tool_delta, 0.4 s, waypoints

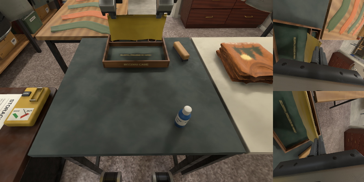R 90 217 564, -1 83 56, 0 -56 83, 3. L -92 218 563, 0 83 56, -1 -56 83, 2. Base. Head 0 52. Camera 392, 0 78 62, 100 0 0

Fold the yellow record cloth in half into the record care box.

R499520524492500500497 L502520524492500500498 B500500500
